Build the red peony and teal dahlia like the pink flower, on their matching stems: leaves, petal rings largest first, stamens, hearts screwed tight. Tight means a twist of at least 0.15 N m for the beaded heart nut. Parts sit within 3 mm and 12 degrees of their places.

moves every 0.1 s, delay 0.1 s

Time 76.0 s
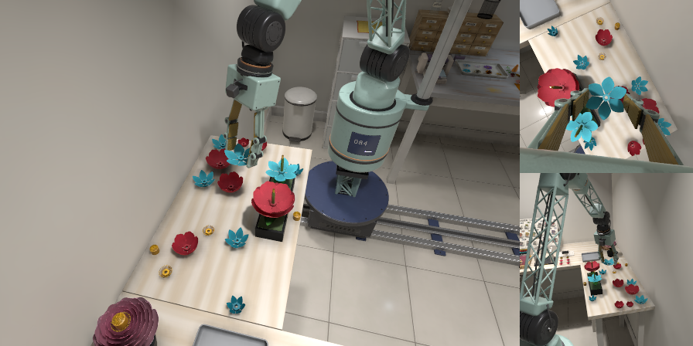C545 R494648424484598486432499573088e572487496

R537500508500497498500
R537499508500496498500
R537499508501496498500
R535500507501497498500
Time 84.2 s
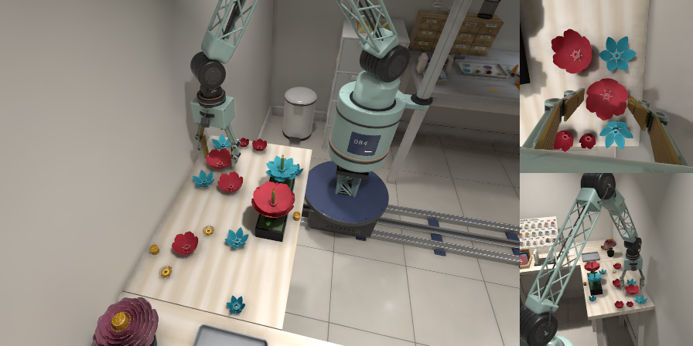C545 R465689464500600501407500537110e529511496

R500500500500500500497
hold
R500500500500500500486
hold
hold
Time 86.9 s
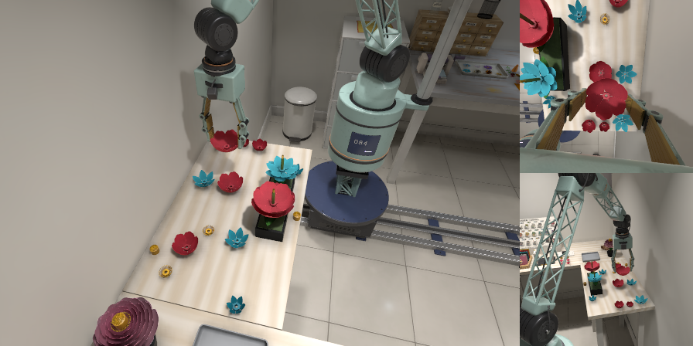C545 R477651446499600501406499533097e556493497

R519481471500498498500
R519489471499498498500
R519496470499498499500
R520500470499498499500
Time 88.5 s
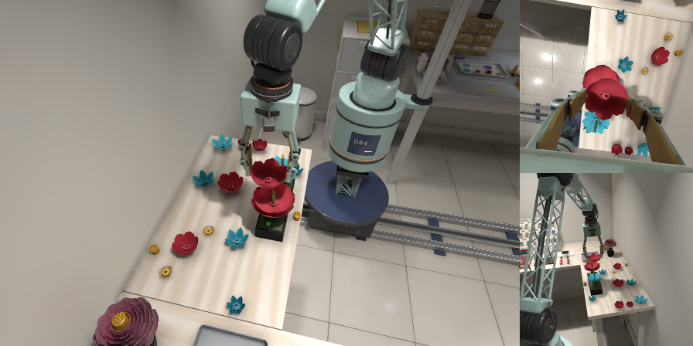C545 R511644397500600502402499522097e572496474

R505500493
R502500496
hold
R500500500
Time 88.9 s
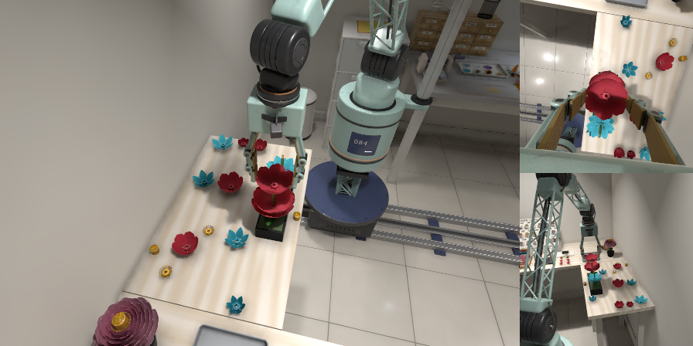C545 R513644394500600501402500521097e572496473

hold
hold
R499500499
R499501499
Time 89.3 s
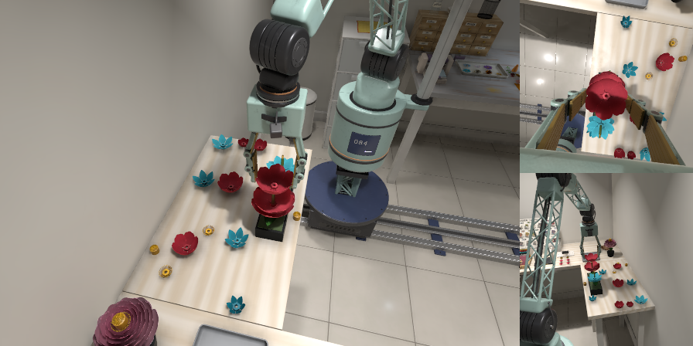C545 R513644394500600500402500521097e572496473

R499503499
R500505499
R500506499
R500507500
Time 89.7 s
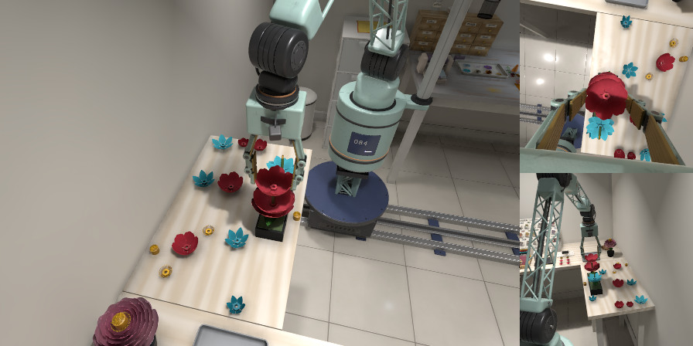C545 R512646393500600501402500521097e571497472

R500507500
R500507500
R500507500
R500508500
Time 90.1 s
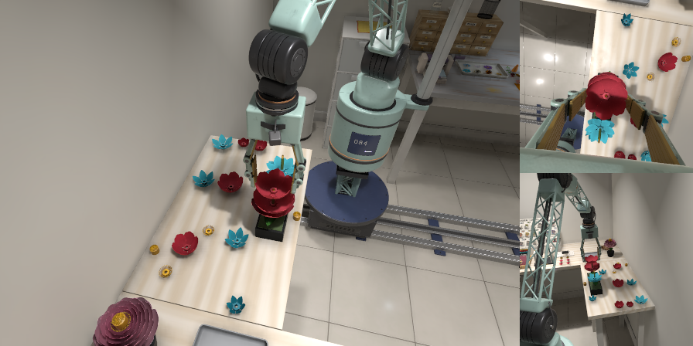C545 R512649393501600501402500521097e570498471

R500507500
R500506500
R500504500
R500503500
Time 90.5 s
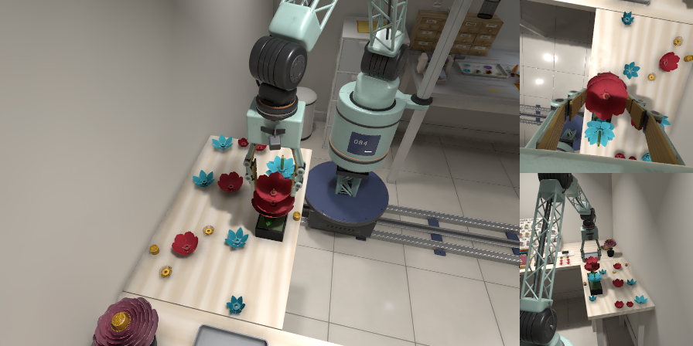C545 R512652393500600501402500521097e570499470

hold
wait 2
R500501500
R500503500
R500507499
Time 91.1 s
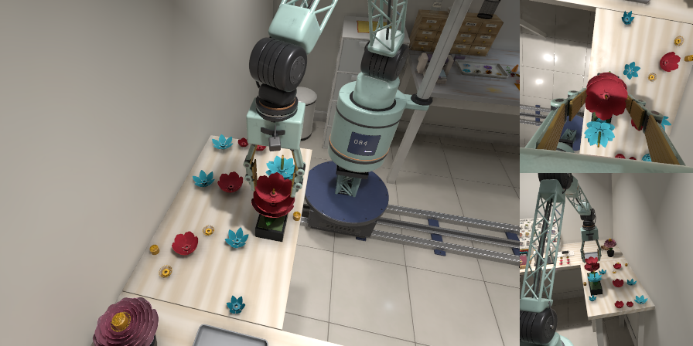C545 R512652393500600501402500521097e570499470

R500509499
R500510499
R500509500
R500508500
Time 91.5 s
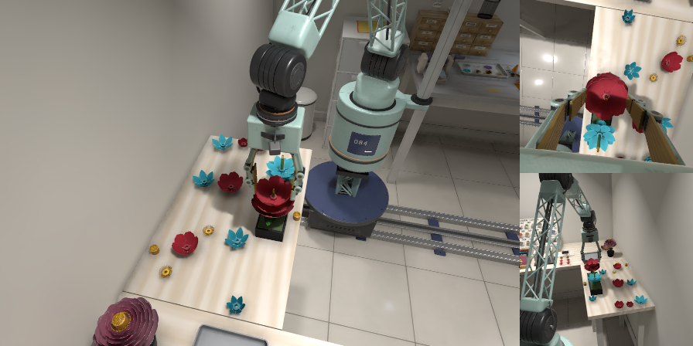C545 R512656393500600500402500521097e568501468

R500505500
hold
hold
hold
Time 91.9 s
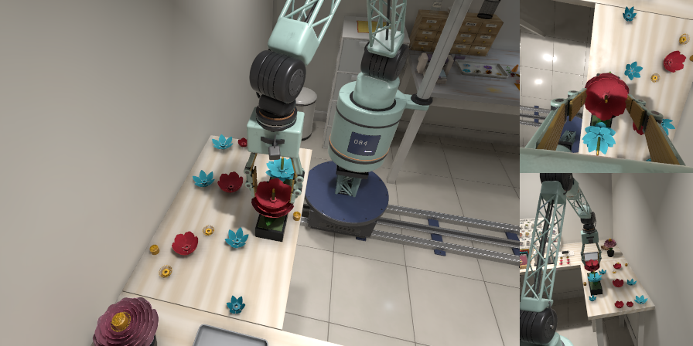C545 R512658393500600501402500521097e568501467

hold
R500500500500500500514
R500500500500500500511
hold
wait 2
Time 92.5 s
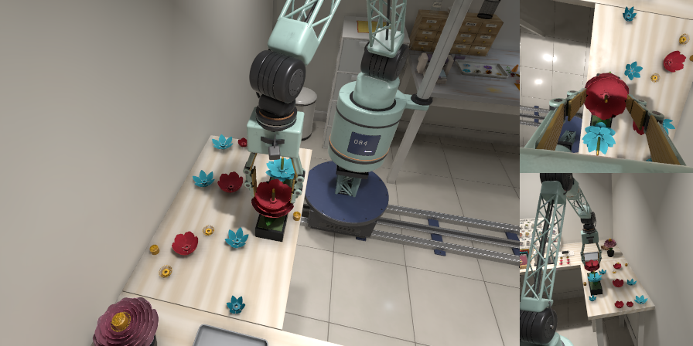C545 R512658393500600501402500521108e568501468

hold
hold
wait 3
R500495500
R500489501
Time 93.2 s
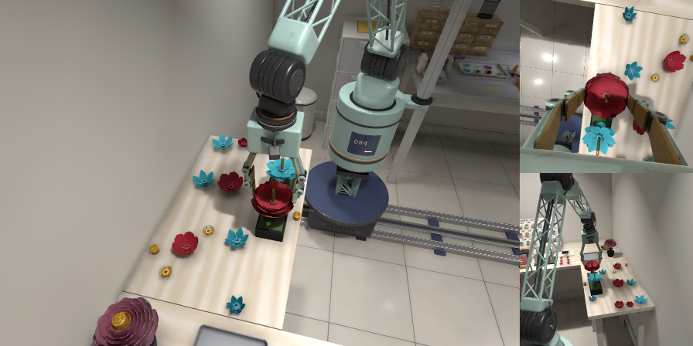C545 R512657393500600501402500521108e568501468

R499483502500501500500
R497481504500502500500
R495486510500505500500
R492492517499509500503
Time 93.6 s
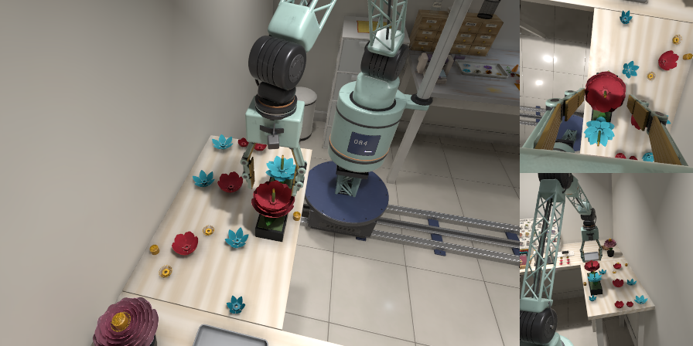C545 R511650395500600500403500525108e570498472

R488498525499512500503
R485499532499515500503
R484501534499516501495
R484500535499516501494
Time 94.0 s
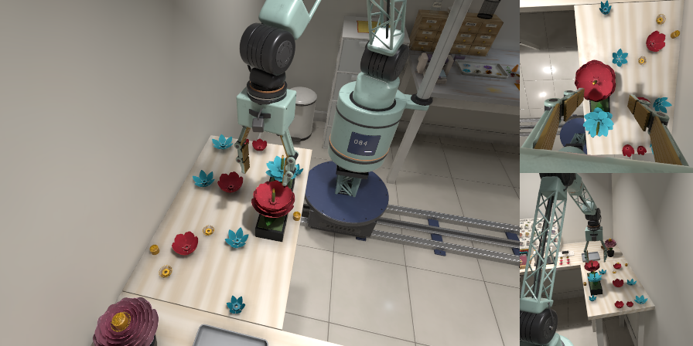C545 R505649408499600498411501545111e568494480

R484500535500517501500
R484500535500517501500
R485500535500516501500
R484501535500516502490
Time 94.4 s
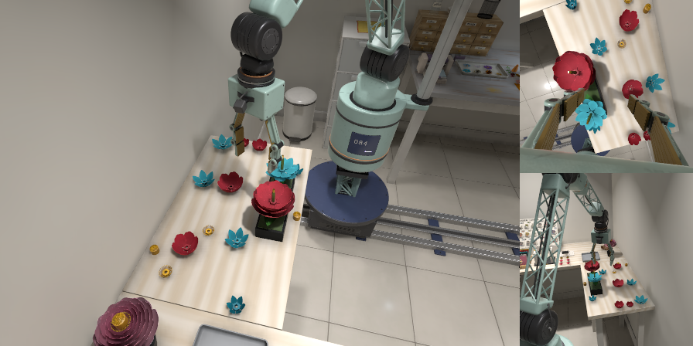C545 R498649423498600495425502566106e567491490

R484502535500517502496
R483500535500517502500
R483499536501517502500
R484499535501516502500
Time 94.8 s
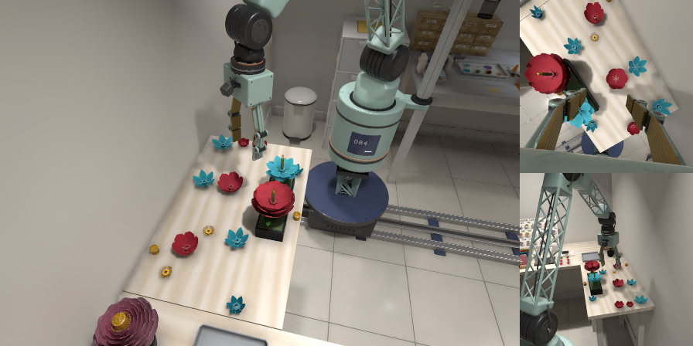C545 R491650438495600495445502583102e566488498

R485499534501516502500
R485499533501517502500
R484500534501517502500
R484500535501517502496
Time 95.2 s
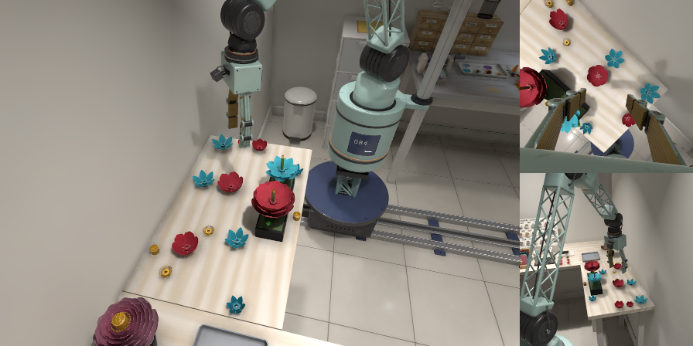C545 R484650453492600496468502595102e565487505

R483500535501516502500
R482502535501516502500
R483507535502517502500
R484513534502517502500
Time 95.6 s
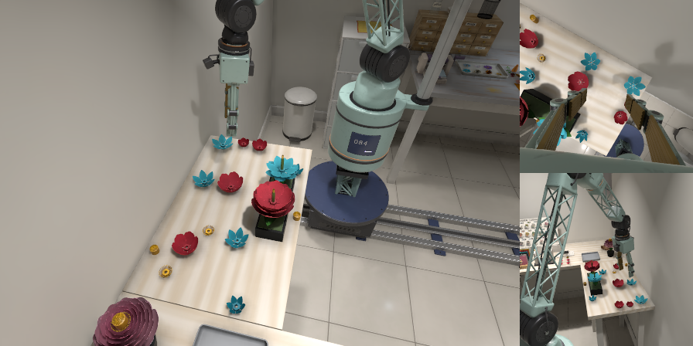C545 R477651468489599497493502600098e562486511

R484522533502517502500
R484529534502517502497
R484533532502516502500
R485535531502514503500
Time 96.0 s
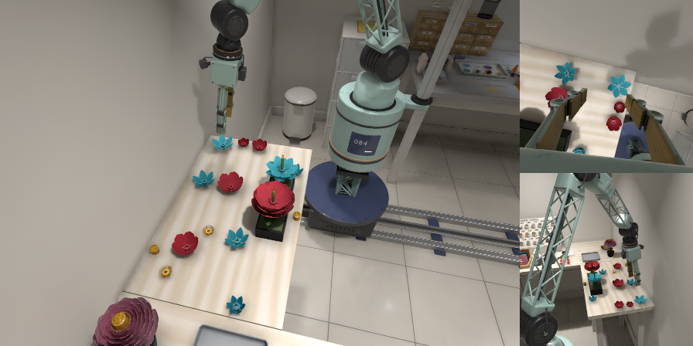C545 R470662483488599501518501598097e552491513

R488536525502511503500
R493536518502508502500
R497536510501505501500
R499536503501502501500
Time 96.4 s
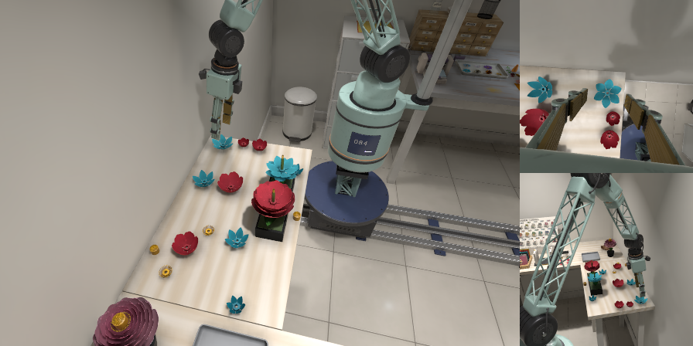C545 R466678491487599503531501595095e540498512

R500532499
R500527499
R501518500
R501511500
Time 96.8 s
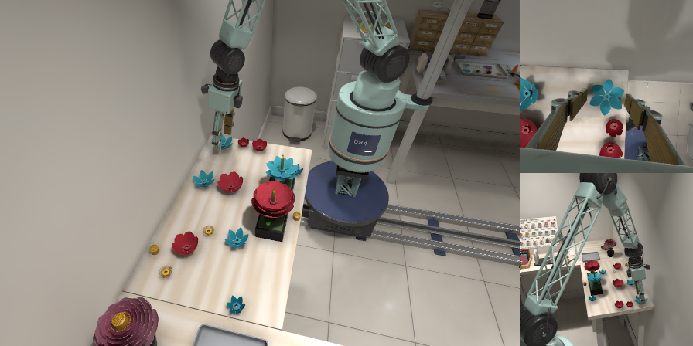C545 R466690491486599505532500595095e532504509

R500505500
hold
hold
hold
R500500500500500500495
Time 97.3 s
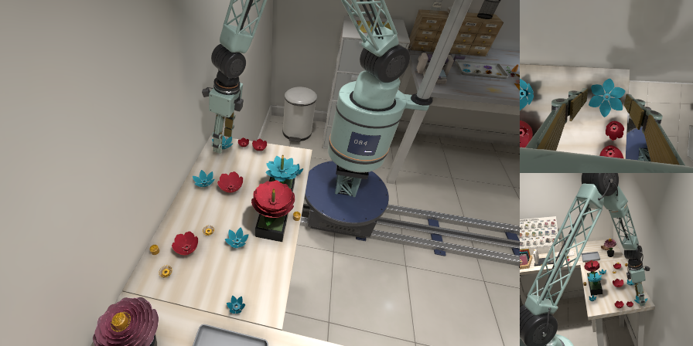C545 R466691491486599504532500595095e531505508

hold
hold
R500500500500500500505
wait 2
R500500500500500500489
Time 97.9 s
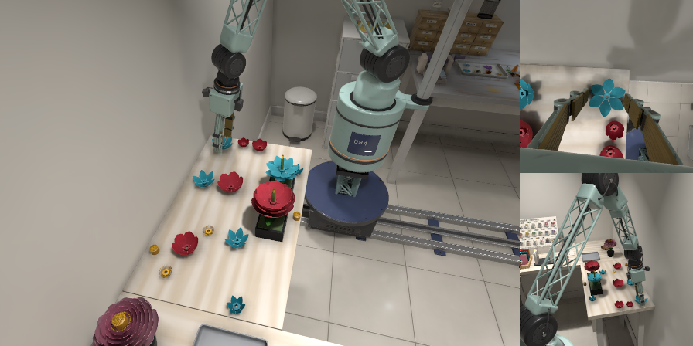C545 R466691491486599504532500595090e531505508

hold
hold
hold
R500500500500500500493
hold
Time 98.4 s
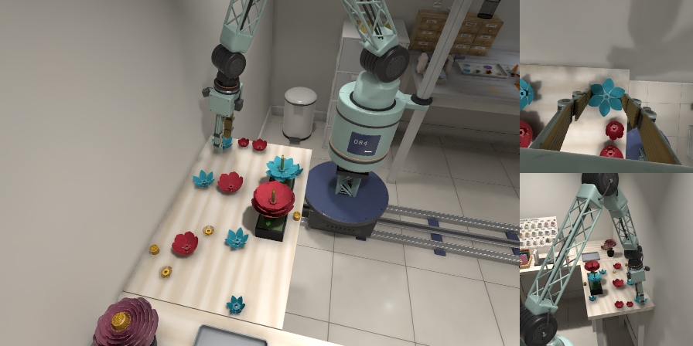C545 R466691491486599504532500595080e531505508

hold
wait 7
R499495500
R499488500
R501477499500499500500
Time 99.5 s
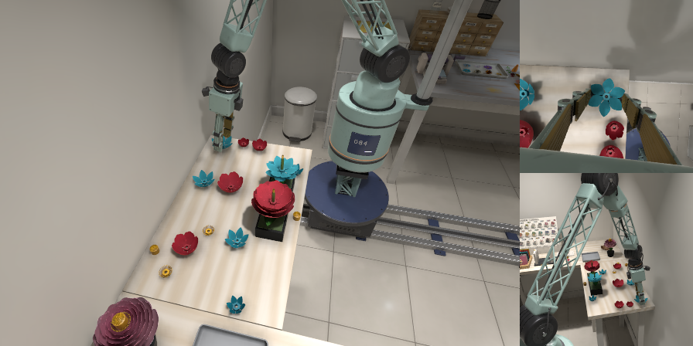C545 R466689491486599504532500595080e533503509

R502469496500497500500
R507461491500494500500
R511457485500491499500
R515454482500487499500
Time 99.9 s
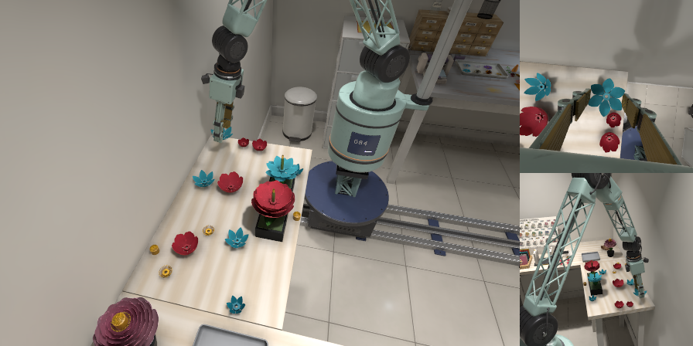C545 R469673487484599503523501597080e546494512

R517455480500484499500
R520456479500483499500
R521459478500483499500
R522467478500483498500
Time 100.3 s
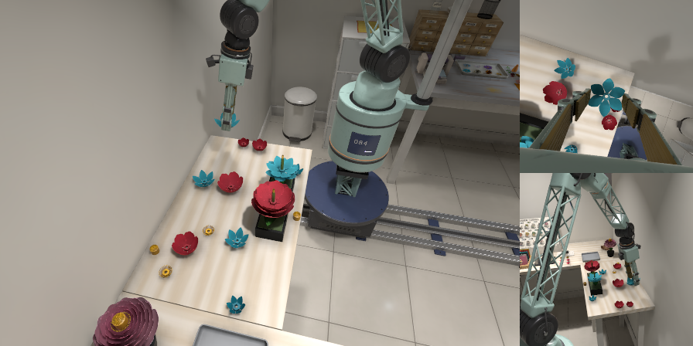C545 R477653479483599500498500600080e564485515

R521477478499483498500
R519488477499483498500
R520496477499482498500
R519501477500482499500
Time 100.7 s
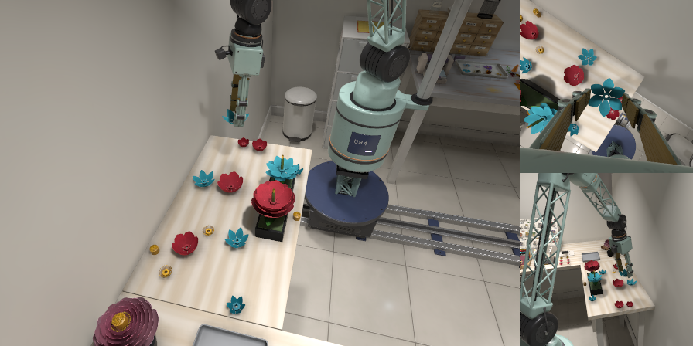C545 R486646469485599496472499596080e573481515

R520501477499483499500
R521500476499483499500
R521499476499483499500
R520500476499483499500
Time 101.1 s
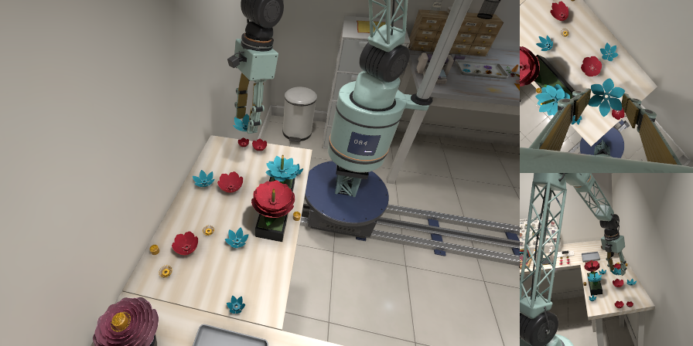C545 R495646459486599493448499586080e577480512

R519502477499482499500
R519503478499482498500
R520502478499483498500
R520501477499483499500
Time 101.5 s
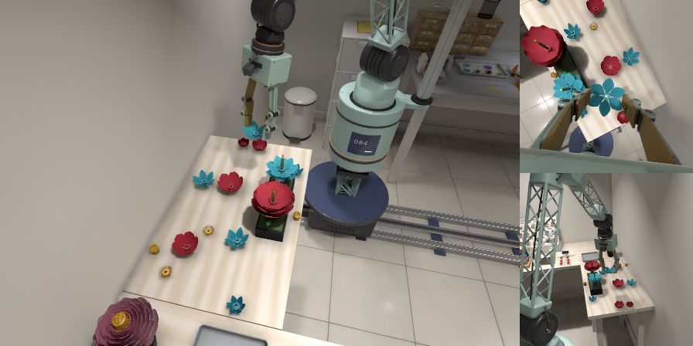C545 R503646450489599490428499569080e579480510

R520501477499482499500
R520501477499483499500
R520501477499483498500
R520501477499482499500
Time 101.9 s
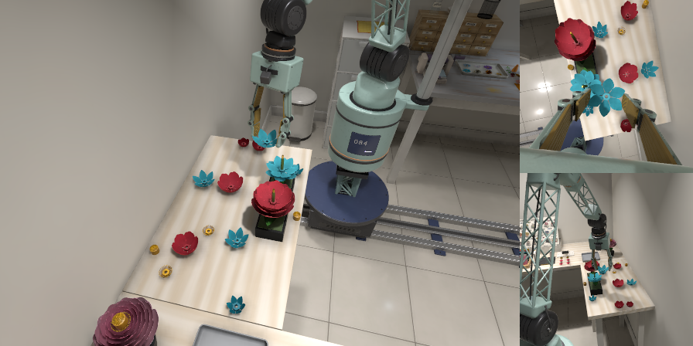C545 R512646440492599488412499548080e582480506

R519501478499483499500
R518501480499485499500
R515502484499487498500
R510502488499491498500
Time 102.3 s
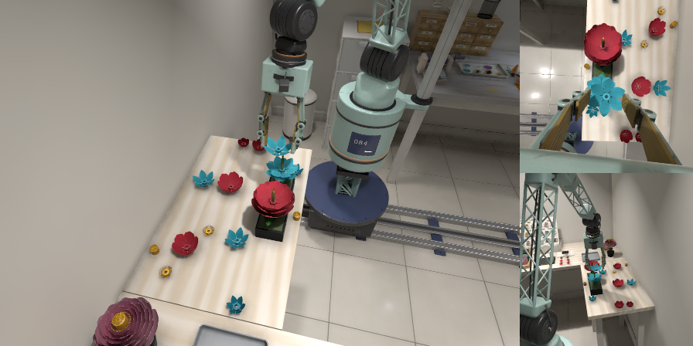C545 R519647431495599487403499526080e583481503

R505501493499495499500
hold
R501500500499499500500
hold
